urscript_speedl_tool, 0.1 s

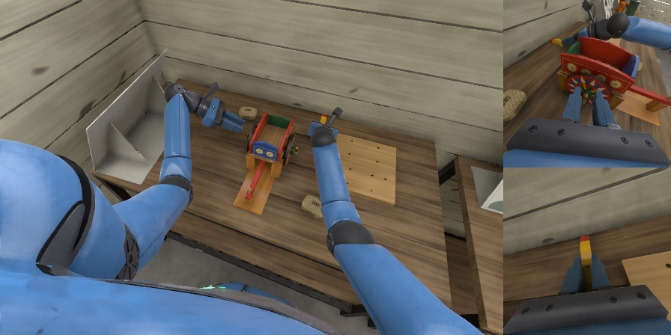R 281 647 654, 25 51 82, 93 9 -34, 19. L -43 566 574, 86 50 -9, -11 1 -99, 24. Base. Head 21 55. Camera 691, 0 82 57, 100 0 0

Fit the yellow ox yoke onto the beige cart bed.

speedl(in_tool([0.020, 0.005, -0.089, 0.04, -0.11, 1.03]), a=5) # right
rq_move(255) # right
speedl(in_tool([0.000, 0.000, 0.000, 0.00, 0.00, 0.00]), a=5) # left
rq_move(189) # left
set_base([0.000, 0.000, 0.00])
set_head([0.00, 0.00])
